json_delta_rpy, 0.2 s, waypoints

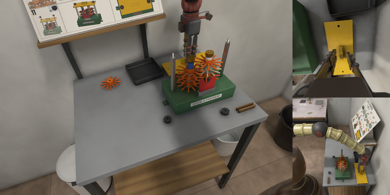R 813 -57 64, 0 0 -100, 100 3 0, 35. Base. Camera 125 263 545, 70 -9 -71, -24 -97 -11

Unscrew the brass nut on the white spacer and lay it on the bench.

{"arm": {"position": {"x": -4.2, "y": 1.5, "z": 40.4}, "rotation": {"roll": 0.4, "pitch": -0.2, "yaw": -22.5}, "grip": 0.30}, "base": {"forward": 0.1, "left": 0.0, "turn_left": 0.0}}
